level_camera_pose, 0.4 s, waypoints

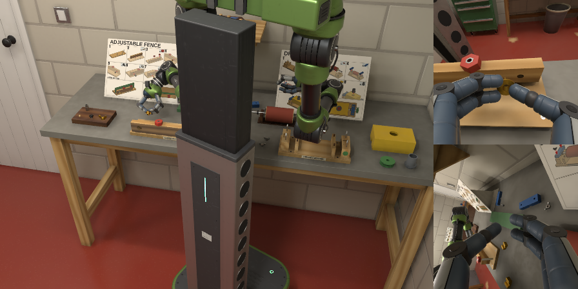R 287 907 1689, -70 40 59, 59 79 17, 11, tips 0 -15 145, 12 14 147, -12 14 146. L -320 1017 1629, -11 51 -85, -96 18 23, 8, tips 0 13 129, 12 -12 130, -12 -13 130. Base. Camera 1102, 0 59 81, 100 1 0
R572727672430540559559579517011t500500500i500500500m500500500 L420754657489551415404518523008t500500500i500500500m500500500 B500500500

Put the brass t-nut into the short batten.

R572727672430540559559579517012t500501500 L414761657482510402403518519006t500500499i500501500m500502499
